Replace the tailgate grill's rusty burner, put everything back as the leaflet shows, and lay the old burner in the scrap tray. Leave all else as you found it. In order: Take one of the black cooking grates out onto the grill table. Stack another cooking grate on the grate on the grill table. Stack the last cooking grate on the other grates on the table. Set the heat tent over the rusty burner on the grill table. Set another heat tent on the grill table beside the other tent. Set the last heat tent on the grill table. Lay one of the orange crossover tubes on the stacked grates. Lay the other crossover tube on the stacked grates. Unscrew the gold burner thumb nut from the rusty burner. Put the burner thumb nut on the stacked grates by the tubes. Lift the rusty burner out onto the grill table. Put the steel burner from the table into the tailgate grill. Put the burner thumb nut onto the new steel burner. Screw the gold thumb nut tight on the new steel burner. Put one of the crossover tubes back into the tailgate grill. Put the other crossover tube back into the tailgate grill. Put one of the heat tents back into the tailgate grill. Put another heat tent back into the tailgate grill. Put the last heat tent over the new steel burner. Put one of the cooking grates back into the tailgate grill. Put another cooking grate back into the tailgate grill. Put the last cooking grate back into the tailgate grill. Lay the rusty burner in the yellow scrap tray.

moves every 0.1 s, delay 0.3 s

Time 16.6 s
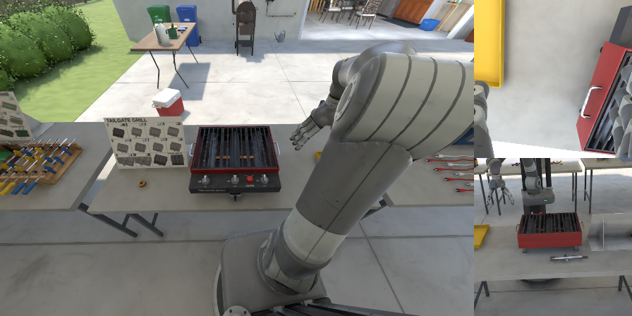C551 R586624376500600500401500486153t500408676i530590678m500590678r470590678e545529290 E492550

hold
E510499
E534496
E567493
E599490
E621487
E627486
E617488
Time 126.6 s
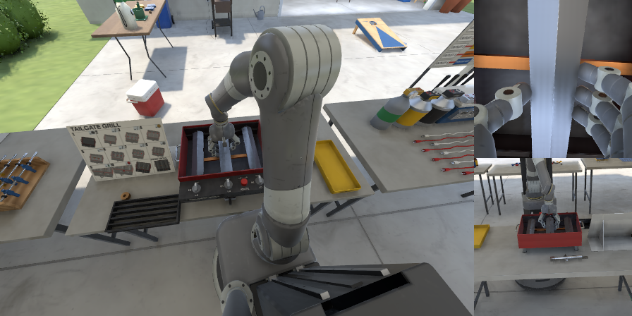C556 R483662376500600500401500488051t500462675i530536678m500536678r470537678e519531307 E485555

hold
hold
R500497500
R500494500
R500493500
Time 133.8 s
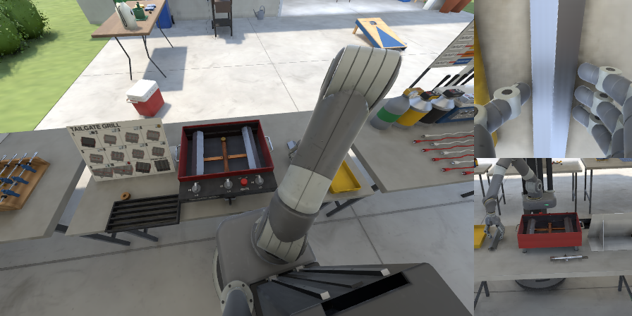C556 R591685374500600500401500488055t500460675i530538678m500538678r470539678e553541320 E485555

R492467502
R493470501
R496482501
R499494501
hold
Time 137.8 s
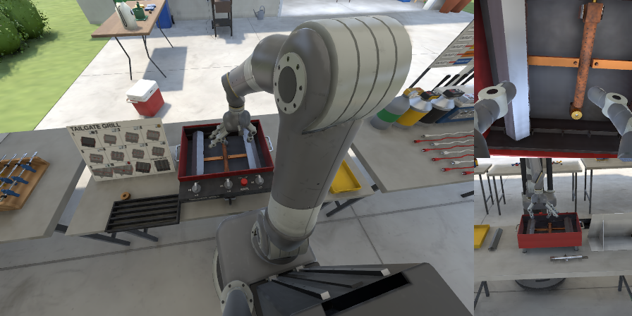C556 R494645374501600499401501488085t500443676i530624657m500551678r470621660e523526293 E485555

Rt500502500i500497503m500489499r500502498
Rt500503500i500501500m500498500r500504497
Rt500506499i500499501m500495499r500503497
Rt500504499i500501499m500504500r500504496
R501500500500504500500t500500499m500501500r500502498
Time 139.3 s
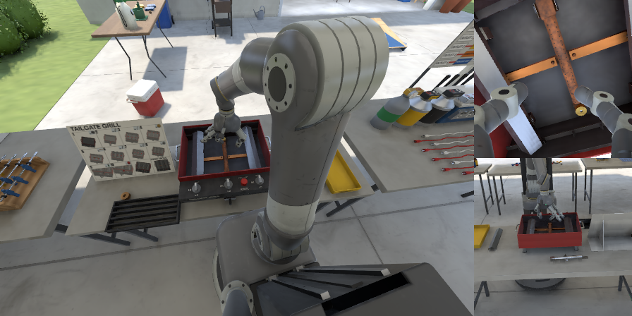C556 R491647372500600500406500534057t500457676i530623659m500537678r470623659e522526294 E485555

R504500499500516500500t500501500i500503498m500506501r500504496
R505501499500517500500t500500501m500501501
R505501499500517500500t500501501m500504501
R505501499500516500500t500501500m500499500
R505502498500516500500t500506499i500498502m500491498r500497503
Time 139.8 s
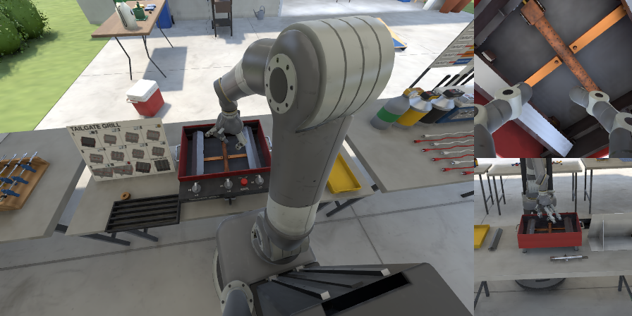C556 R493647371500600500422500563049t500462675i530625657m500533677r470624658e522526293 E485555

R505504498500516500500t500501500i500499500m500499500r500500501
R504507500500516500500t500505499i500499501m500493499r500497502
R503510501500517500500t500502500i500501499m500503501r500501499
R503510501500517500500t500503500i500502498m500496500r500500499
R504510500500516500500t500501501i500503497m500503501r500504496
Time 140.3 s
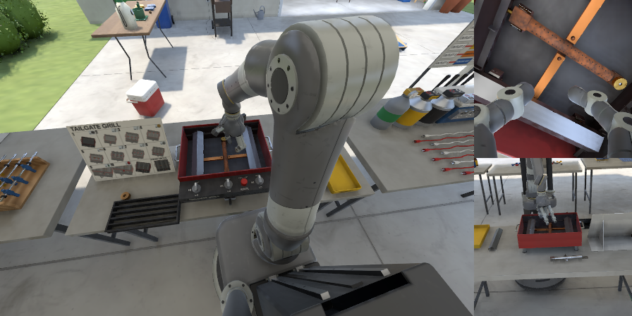C556 R496649371500600500446500584042t500464675i530622660m500530677r470624658e522526293 E485555

R504510500500516500500i500503497r500505496
R503510500500517500500i500505496m500502501r500503497
R503510499500517500500t500501500
R503508500501512500500i500503497r500505496
R502503500501505500500r500503497
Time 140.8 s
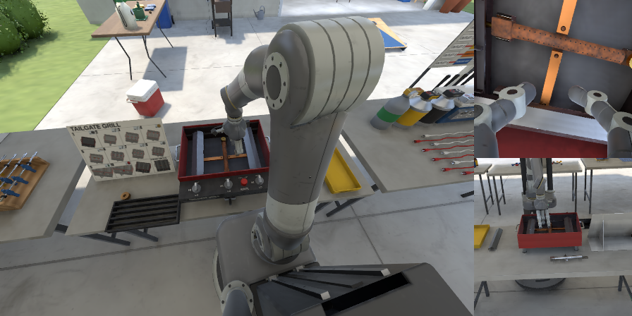C556 R498655371500600499477501597041t500466676i530622659m500531678r470621660e521527296 E485555

R501500500500501500500
Rr500505496
R500500500r500503497
R500497501500504500500t500498500m500503500
R501491502500511500500r500505496
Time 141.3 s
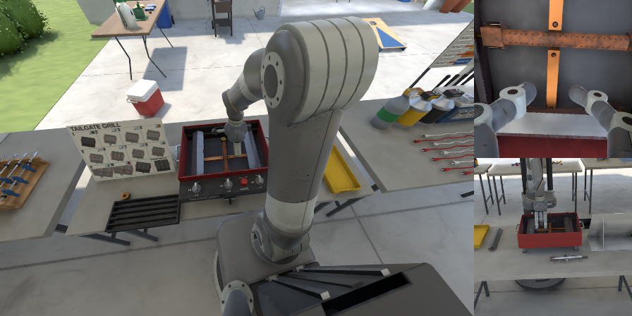C556 R499657371500600500488500599040t500467676i530625657m500530678r470619662e521527297 E485555

R502487503500515500500t500495500m500505500r500503497
R503487504500516500500t500496500
R503487504500517500500t500495500m500505500r500505496
R503488503500517500500t500496500r500503497
R503488503500516500500t500495500m500505500
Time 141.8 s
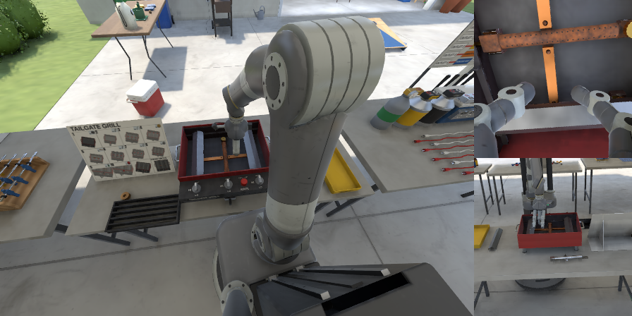C556 R499652372499600500509500600048t500464676i530625657m500535678r470619662e522527295 E485555

R503487504500516500500r500505496
R502490503500513500500r500505496
hold
Rr500504496
hold
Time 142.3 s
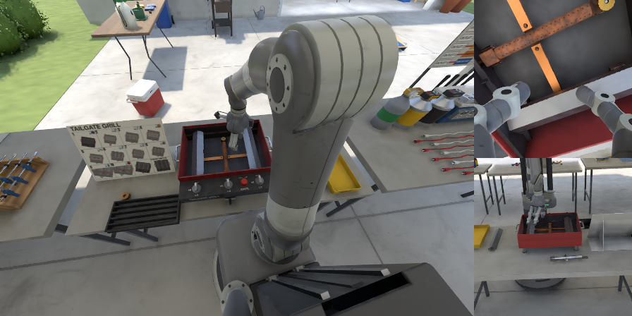C556 R501646374499600500538500592059t500458676i530625656m500540678r470621661e522526292 E485555

hold
Rt500497501i500498502m500503501r500500501
Rt500485504i500490508m500515503r500491507
Rt500467504i500478515m500532503r500479515
Rt500456500i500472518m500537500r500475517
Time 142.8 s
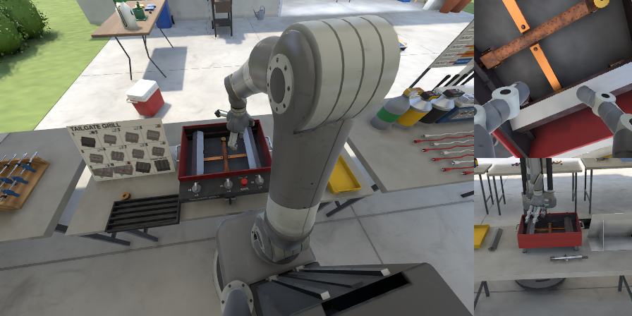C556 R501646374499600500539500592060t500458676i530625657m500541679r470624657e522526292 E485555

Ri500475514m500535497r500477512
Rm500522496
Rt500488497
Rt500493498
hold
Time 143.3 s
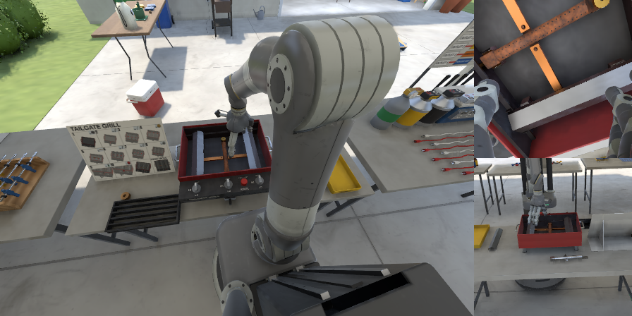C556 R501646374499600500539500592149t500414678i530594677m500586679r470591679e522526292 E485555

R503499501500504499500t500503499i500494500m500495500r500495500
R507499503501511499500m500495500
R509500504502515498500t500511499i500489500m500490500r500489500
R510500504502516498500t500502500i500499500m500499500r500499500
R510500504502516498500t500500499i500498500m500499499r500499499
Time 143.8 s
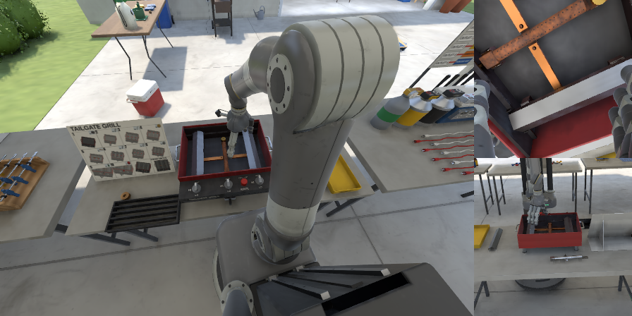C556 R502646374500600501546499589151t500411677i530586678m500585679r470586679e522526292 E485555

R510500504502516498500t500506500i500495500m500495500r500493500
R509500504502515498500t500510500i500488500m500489500r500489500
R510500504502515498500t500511500i500489500m500488500r500489500
R511500504502516498500t500508500i500489500m500489500r500489500
R510500504502516498500t500506500i500489500m500489500r500489500
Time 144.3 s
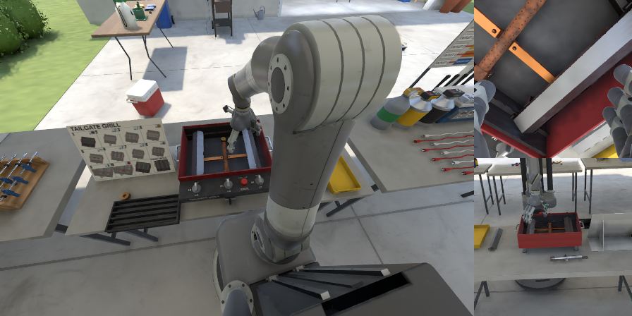C556 R508646377505600504571494570134t500420677i530577678m500577678r470576679e522526292 E485555

R509499504501516498500t500505499i500489500m500488500r500489500
R509499505501516497500t500506499i500489500m500489500r500489500
R509500505502516497500t500508499i500488500m500489500r500489500
R509501504502515498500t500509500i500488500m500489500r500489500
R507502503502514498500t500510500i500490500m500490500r500489500
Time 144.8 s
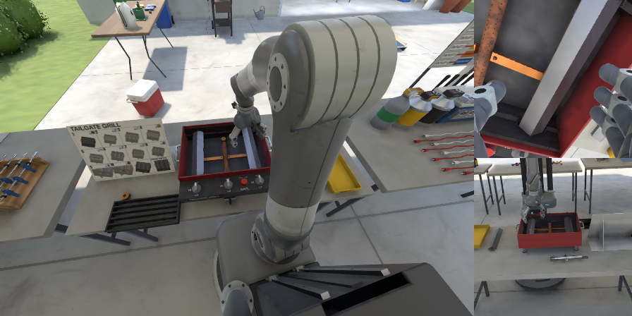C556 R513646379510599504589489545107t500430676i530560678m500559678r470560678e522526293 E485555

R505505502501513498500t500510500i500495500m500495500r500495500
R503508501501511498500t500511500i500495500m500495500r500495500
R502509500501511497500t500510500m500496500r500496500
R501506500500509498500t500510500
R500503500t500502500i500498500
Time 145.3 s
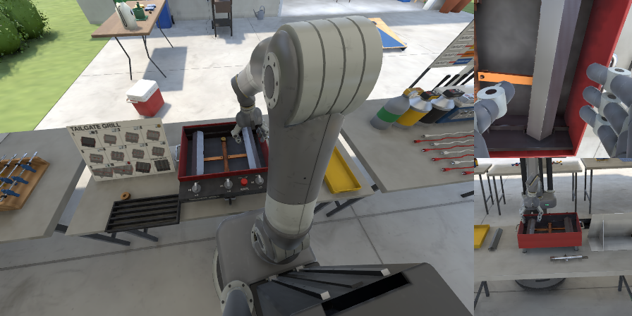C556 R517648380515599504597485520082t500442676i530548678m500548678r470548678e521527296 E485555

Rt500506499i500495499m500495499r500495499
Rt500501500i500499500m500499500r500499500
Rt500507500i500497500m500497500r500497500
Rt500502500i500502500m500502500r500502500
hold
Ri500502500m500502500
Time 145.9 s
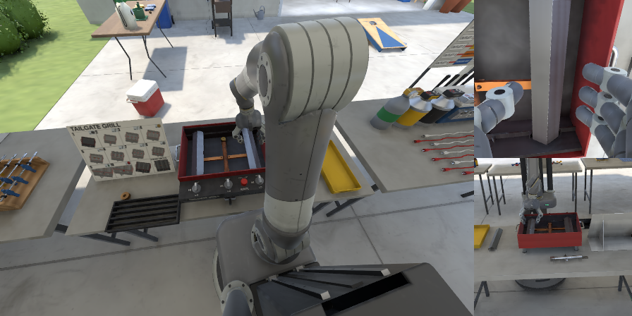C556 R517650380517599502598483512068t500451676i530543678m500543678r470543678e520528297 E485555

hold
R501504500
R501511500
R500516500
R500517500
R500516499
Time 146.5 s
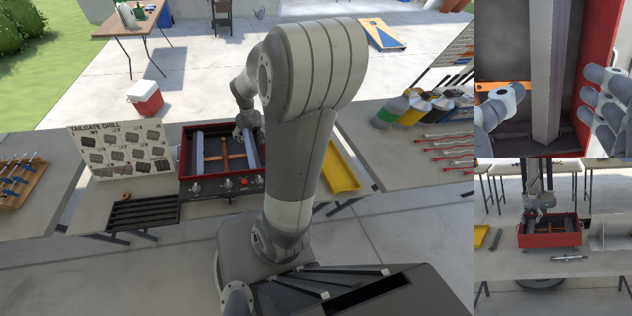C556 R517651381517599502598483512068t500453676i530544678m500544678r470544678e519528299 E485555

R500516499
R499514499
R500511499
R500508500
R501507500
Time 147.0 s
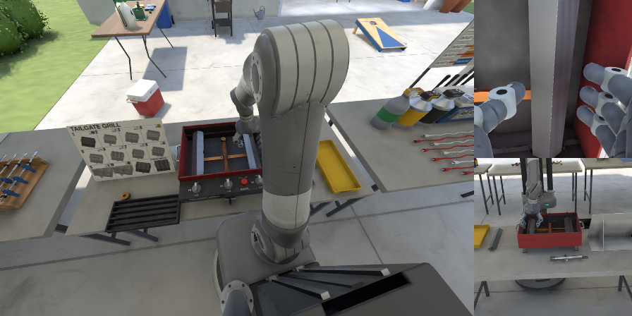C556 R517660380517599502598483512068t500453676i530544678m500544678r470544678e517530304 E485555

R500507500
R500507500
R500505500
hold
hold
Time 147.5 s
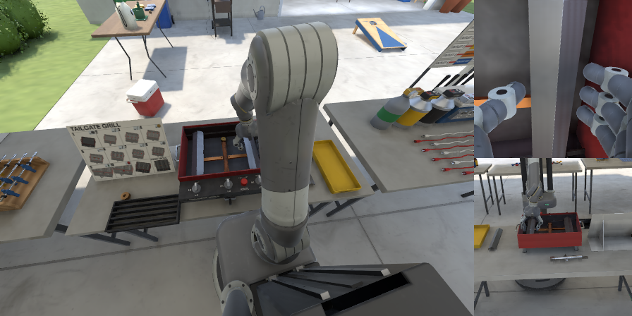C556 R517665380517599502598483512068t500453676i530544678m500544678r470544678e516531306 E485555

hold
Rt500508500i500492500m500492500r500492500
Rt500512500i500488500m500488500r500488500
Rt500512500i500488500m500488500r500488500
Rt500501500i500500499m500500499r500500499
Rt500505498i500500499m500500499r500500499
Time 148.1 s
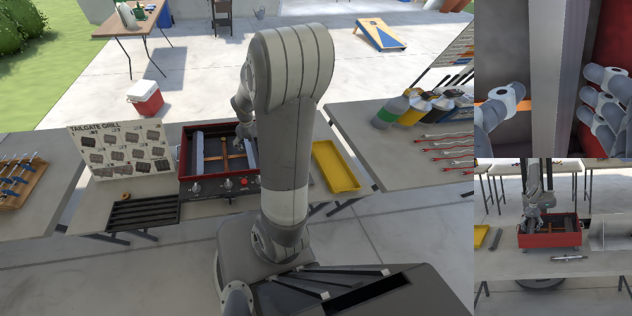C556 R517666380517599502598483512062t500456676i530541678m500541678r470541678e516531306 E485555

Rt500511497i500497499m500497499r500497499
Rt500514497i500494499m500494499r500494499
Rt500514497i500492499m500491499r500492499
Ri500491499r500491499
Rt500514497m500491499
hold
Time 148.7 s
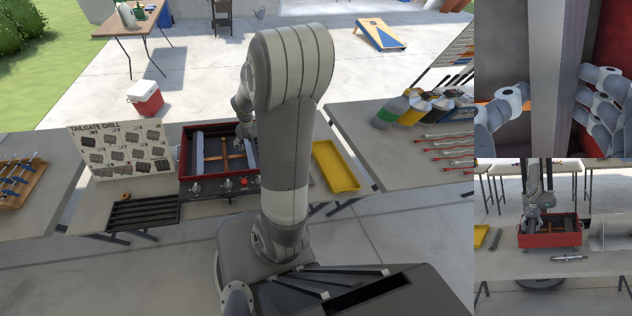C556 R517666380517599502598483512052t500462675i530536678m500536678r470536678e516531306 E485555

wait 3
R500500500
hold
hold
R500498500
R500497500
R500496500
R500496500
R500496501
R500497501
R500496500
R500496500
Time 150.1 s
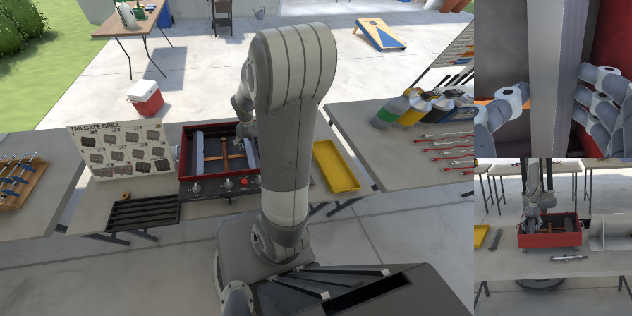C556 R517664380517599502598483512052t500461676i530536678m500536678r470536678e517531305 E485555

R500496500
R500496500
R500495500
R500496499
R500497499
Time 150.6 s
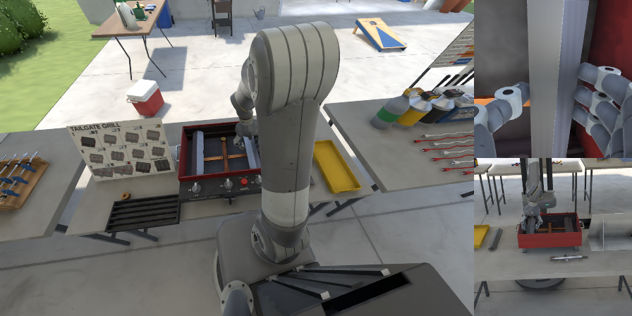C556 R517662380517599502598483512052t500461676i530536678m500536678r470536678e517530304 E485555

hold
hold
hold
R499497500
R499494500
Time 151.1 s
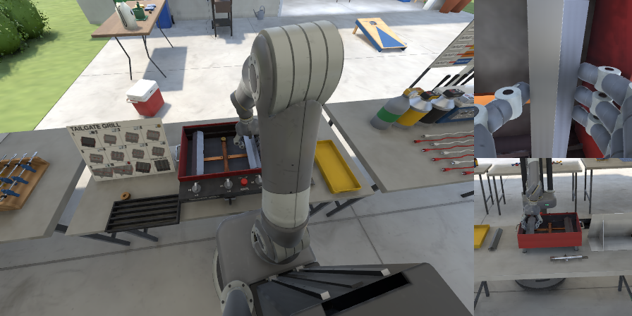C556 R517661380517599502598483512052t500461676i530536678m500536678r470536678e517530303 E485555

R500492500
R500492500
R500493500
R500493500
R500493500
R500493500
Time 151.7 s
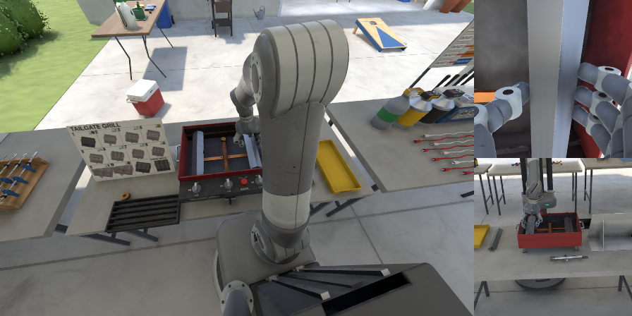C556 R517658380517599502598483512052t500461676i530536678m500536678r470536678e518529302 E485555

R500492500
R500491500
R501488500
R502484500
R502482500
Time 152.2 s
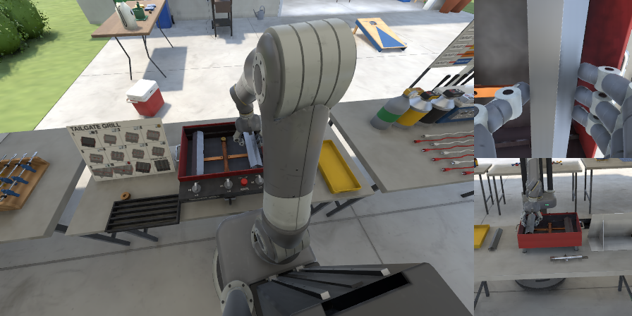C556 R517654380517599502598483512052t500461676i530536678m500536678r470536678e519528299 E485555

R504484498
R513489495500500501500
R523492493500500502500
R526494492499500503500
R526494491499500504500
